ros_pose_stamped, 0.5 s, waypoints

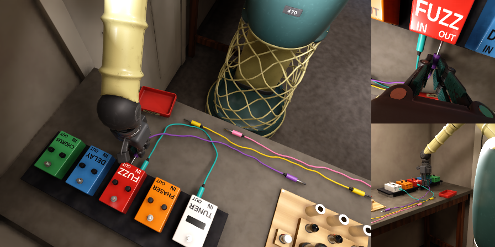R 818 -287 926, -4 0 -100, -5 -100 0, 13. Camera 1002 -72 1575, -42 -17 -89, -39 92 1
pose: {position: {x: 0.8177, y: -0.2871, z: 0.9257}, orientation: {x: -1.000, y: 0.023, z: 0.020, w: 0.001}}
gripper: {position: 0.0130}

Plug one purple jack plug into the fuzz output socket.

pose: {position: {x: 0.8249, y: -0.2872, z: 0.9264}, orientation: {x: -1.000, y: 0.022, z: 0.019, w: 0.001}}
gripper: {position: 0.0000}
